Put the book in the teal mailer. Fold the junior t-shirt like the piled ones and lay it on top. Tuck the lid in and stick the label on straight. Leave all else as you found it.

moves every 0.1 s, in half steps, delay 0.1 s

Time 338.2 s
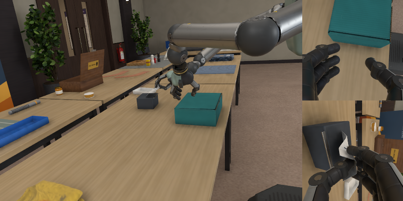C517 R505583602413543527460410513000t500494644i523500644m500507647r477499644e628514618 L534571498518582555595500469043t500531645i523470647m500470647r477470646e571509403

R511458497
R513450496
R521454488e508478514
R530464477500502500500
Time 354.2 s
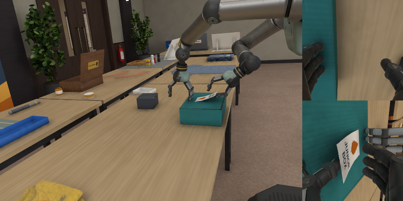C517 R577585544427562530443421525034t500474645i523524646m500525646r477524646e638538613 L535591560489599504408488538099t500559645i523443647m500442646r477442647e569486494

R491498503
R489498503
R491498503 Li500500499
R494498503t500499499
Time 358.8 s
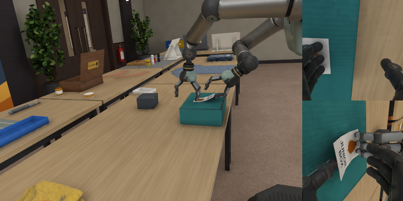C517 R575584545427562530443421525049t500466645i523531646m500532646r477531646e639538613 L544592556490599504408490538098t500559645i523443647m500443647r477443647e566484489

hold
hold
R503498497
R506498497
R509500495 Li500499500m500499500
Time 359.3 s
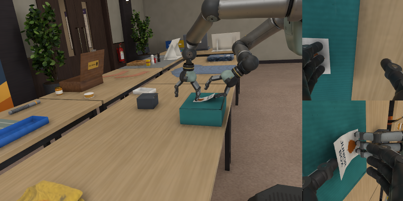C517 R576584545427562530443421525049t500466645i523531646m500532646r477531646e639538613 L544592556490599504408490538098t500559645i523443647m500443647r477442647e566484489

R511500495
R513498493
R513496493 Lm500499500
R511498495
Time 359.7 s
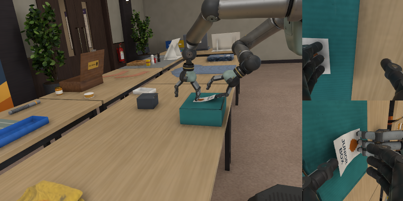C517 R578584544427562530443421525049t500466645i523531646m500532646r477531646e638538613 L544592557490599504408490538099t500559645i523442646m500443646r477442646e566484489

R511498495
R511498495
R510498493
R509498495
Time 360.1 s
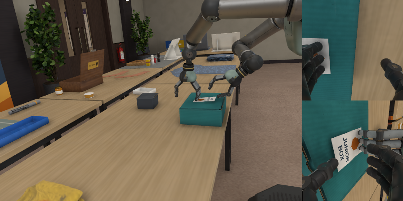C517 R580584543427562530443421525049t500466645i523531646m500532646r477531646e638538613 L544592557490599504408489538098t500559645i523442646m500443646r477442646e566484489

R506498494
Li500500501
hold
hold
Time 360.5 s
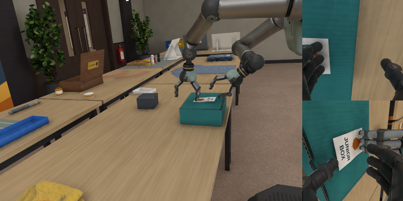C517 R581584542427562530443421525049t500466645i523531646m500532646r477531646e638538612 L544592557490599504408489538098t500559645i523442647m500443646r477442646e566484489

R504494507499502501500t500497500i500504500m500504500r500504500 L503494497m500499500
R508488517496506501500t500493500i500508500m500507500r500508500 L501480496
R511478528493510501500t500490500i500511500m500510500r500511500 L499474496
R515472536490512501500t500488500i500512500m500511500r500512500 L496478496i500500499m500501500
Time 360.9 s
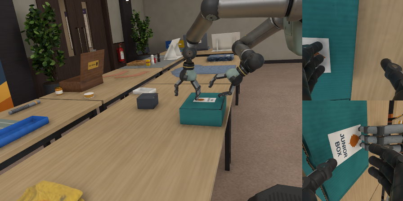C517 R582582545428562531445422528057t500462645i523536647m500537646r477536646e639538614 L543589556489599504408489538099t500559645i523442647m500442647r477442647e566483488

R515472541489512503500t500488500i500512500m500512500r500512500 L492492494
R510478545489514503500t500487500i500511500m500512500r500512500 L492508494
R506484550489516503500t500487500i500511500m500512500r500511500 L496518496
R503490550487516504500t500487500i500511500m500511500r500511500 L499520499
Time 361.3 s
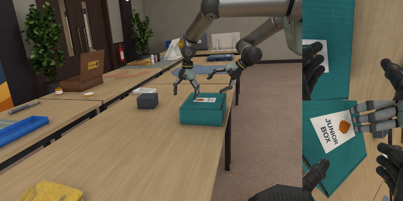C517 R584577555430564533449424540085t500449645i523551647m500551647r477551647e648537621 L542589555489599505408488538098t500559645i523442646m500443646r477443647e565482487

R502492551487516504500t500487500i500512500m500511500r500511500 L500516500
R503492552487516504500t500488500i500512500m500511500r500511500 L500512497
R505494551489516503500t500488500i500511500m500511500r500510500
R503494552489516503500t500489500i500508500r500511500 L501506496
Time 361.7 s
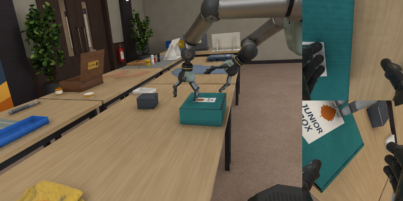C517 R585575566433565534457427553114t500434645i523566647m500565647r477565647e658535628 L541591556489599505408488538099t500559645i523442646m500443646r477442646e565484488

R502496551486516503500i500506500m500507500 L501494499
R502496551486516503500 L501484499i500500501
R505494551487516504500 L504476504
R506492552487516504500 L507478510
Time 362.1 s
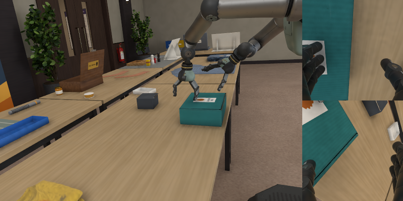C517 R585575578436568535465433566126t500425645i523574647m500574647r477574647e671536631 L541590556489599505408488538098t500559645i523442647m500443646r477443647e566484488

R505494551487516504500e547518497 L508490514
R502496551489516503500e538528488 L508506514
R499492551490518504500e537538475 L507516507
R500492550487518504500e536548465 L501518501
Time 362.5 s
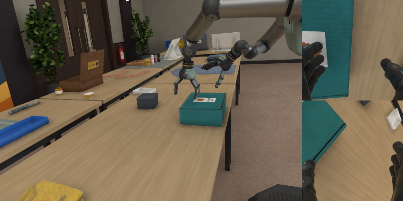C517 R586574590439571536474440576126t500424645i523574647m500574647r477574647e682540630 L543589560489599505408488538098t500559645i523442647m500443646r477443647e567483490

R502494551487516504500e528554457 L500516497
R505496551489516503500e522560448 L501512496
R505496551489518503500 Li500501500
R506496550489518503500 L500506497
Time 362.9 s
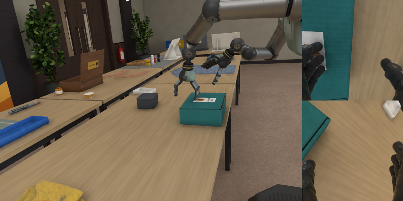C517 R587572601442573535485448584126t500424645i523574647m500574647r477574647e689552620 L543591560489599504408489538098t500559645i523443647m500443646r477443647e567485492

R502496540491514503500 L500494497
R498496527494510503500 L503482497
R497496511 L517476492
R500498500500502500500 L533480485
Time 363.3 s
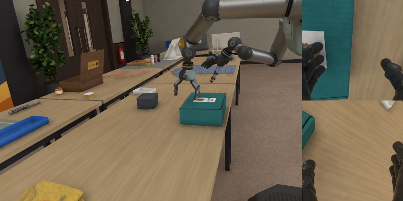C517 R587572609443574535494454588126t500424645i523574647m500574647r477574647e690560611 L543589560489599505408488538098t500559645i523443647m500443646r477442647e567484491

R501496499 L541492482
L540504484
L523514489
L509520495
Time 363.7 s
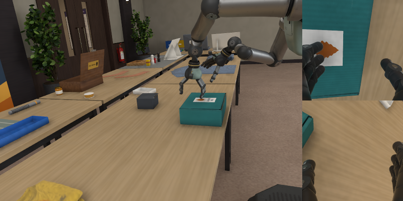C517 R587572610444574536495453588126t500424645i523574647m500574647r477574647e690560611 L551589556489599505408488538098t500559645i523443647m500443646r477442647e565482487

L501518496e504508510
R501498496 L501512496
L501510496
L501508496m500499500
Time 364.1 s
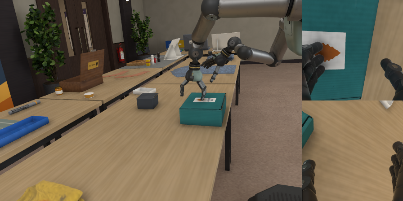C517 R587572610444574536495453588126t500424645i523574647m500574647r477574647e690560611 L551591556489599504408489538098t500559645i523443646m500443646r477443647e566483488

L501496496i500499500
L500484494
L496476487
L495476483
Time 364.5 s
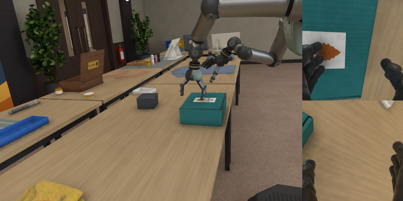C517 R587572610444575536495453588126t500424645i523574647m500574647r477574647e690561611 L551590556489599504408489538099t500559645i523443647m500443647r477443647e566482488

L496492482
L496506482
L497516489
L501520496
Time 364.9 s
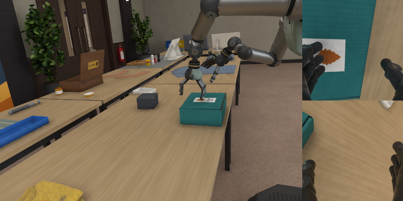C517 R587572609444574536495453588126t500424645i523574647m500574647r477574647e690560611 L550589552489599505408488538099t500559645i523442646m500442647r477443647e564481484

L503518497
L501512496
hold
hold
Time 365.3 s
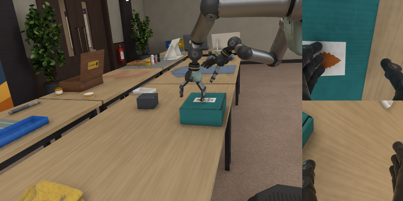C517 R587572610444574536495453588126t500424645i523574647m500574647r477574647e690560611 L550591552490599505408489538099t500559645i523442646m500442646r477443647e564483484

hold
hold
Li500500501
R499496496
Lm500500501
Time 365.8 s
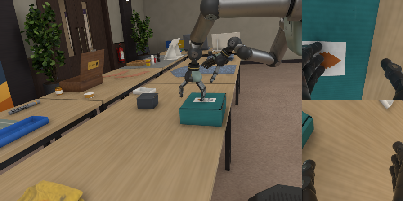C517 R587572610444574536495453588126t500424645i523574647m500574647r477574647e690561611 L550591552490599504408489538099t500559645i523442646m500442646r477443646e564483484

hold
L501508496
hold
L501506496i500501500
L501496496
L504484496
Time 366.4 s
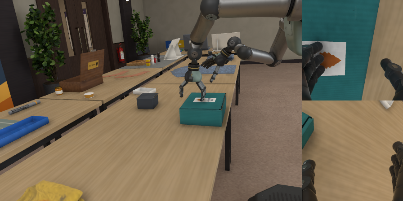C517 R587572609444574536495453588126t500424645i523574647m500574647r477574647e690560611 L550591552490599504408490538098t500559645i523443647m500443647r477443647e564483485

L514476492
L530476485i500499500m500500499
L537492481
L534506484
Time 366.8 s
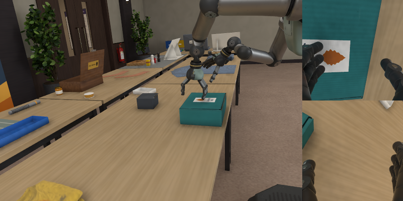C517 R587572609444574536495453588126t500424645i523574647m500574647r477574647e690560611 L554588551489599505408488538098t500559645i523443647m500443647r477443647e563480481

L521516491
L507516496
L501516499
L501512499
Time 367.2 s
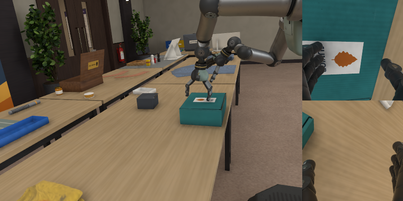C517 R587572609444574536495453588126t500424645i523574647m500574647r477574647e690560611 L558590549489599505408488538099t500559645i523442647m500442646r477443647e563481481

L503508497
L503506497
L501494496
L501482499r500499500
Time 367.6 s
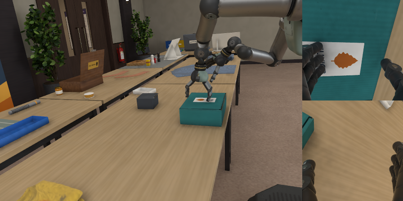C517 R587572609444574536495453588126t500424645i523574647m500574647r477574647e690560611 L558591549490599504408489538099t500559645i523443646m500442646r477443647e563482482

L504474504
L508478509
L511494514
L510508516
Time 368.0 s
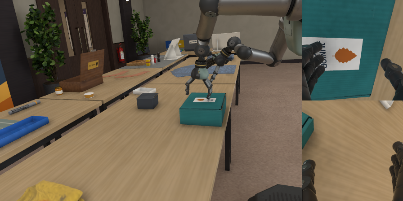C517 R587572609444574536495453588126t500424645i523574647m500574647r477574647e690560611 L558587550489599505408488538099t500559645i523442647m500442646r477443647e563480482

L505516509
L500516500e503508509
R501498496 L500516497e503508509
L500512497
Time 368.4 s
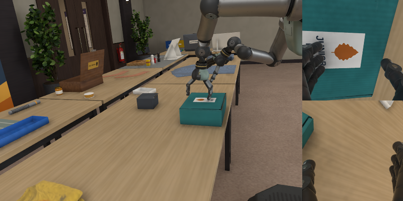C517 R587572609444574536494453588126t500424645i523574647m500574647r477574647e690560611 L559591553489599505408488538099t500559645i523442647m500442646r477443647e564482485

L500508497i500501500
L500506497
L501494496
L504482496
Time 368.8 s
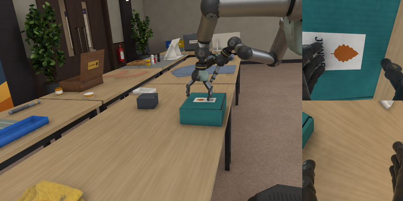C517 R587572609444574536495453588126t500424645i523574647m500574647r477574647e690560611 L559591553490599504408489538099t500559645i523442646m500443646r477443646e564482485

L511474495
L521478491
L527492488
L526506486
